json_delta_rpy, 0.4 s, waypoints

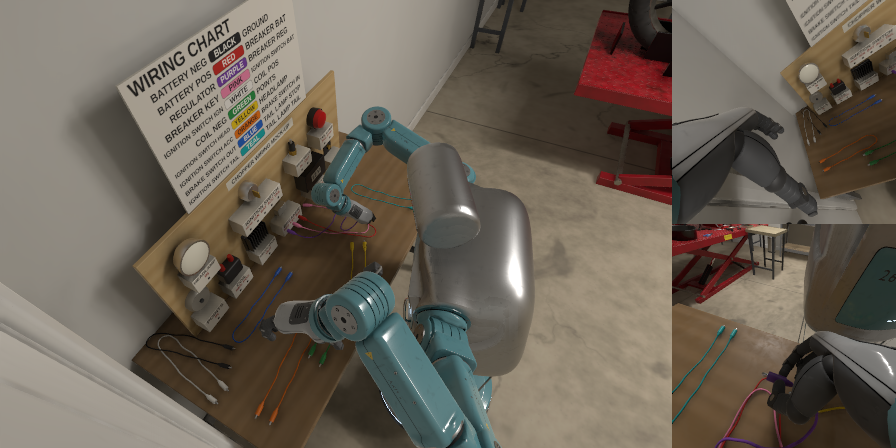R 354 -244 918, 8 -55 -83, -93 27 -27, 2, tips 19 33 108, 20 54 110, 7 45 65. L 329 341 1283, 0 0 -100, -100 0 0, 96, tips 15 12 123, 21 -106 124, 4 -106 125. Base. Camera 171 576 1927, 20 -59 -78, -97 -25 -6

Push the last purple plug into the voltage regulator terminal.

{"right": {"position": {"x": 48.2, "y": 44.0, "z": 10.3}, "rotation": {"roll": -2.1, "pitch": -9.0, "yaw": 25.6}, "grip": 0.00, "thumb": {"thumb_x": 0.1, "thumb_y": 3.0, "thumb_z": -2.2}, "index": {"index_x": 0.8, "index_y": -6.9, "index_z": -3.4}, "middle": {"middle_x": 0.0, "middle_y": 0.0, "middle_z": -0.3}}, "left": {"position": {"x": -0.1, "y": 0.0, "z": 0.0}}}
